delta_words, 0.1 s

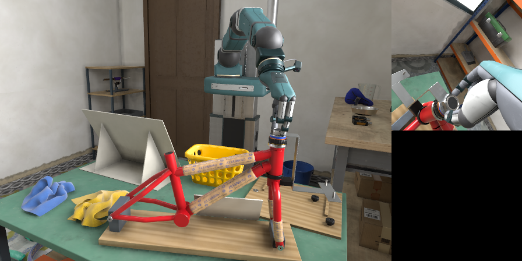R 207 167 663, 0 100 0, 4 0 -100, 17, tips 9 23 124, 16 67 125, 6 44 70. Base. Camera 1234, 0 26 97, 100 -2 0

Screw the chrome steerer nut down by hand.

R left 2 up 1 away 1 tipaway 0 open 5t507496500i498505500m500500500 B500500500
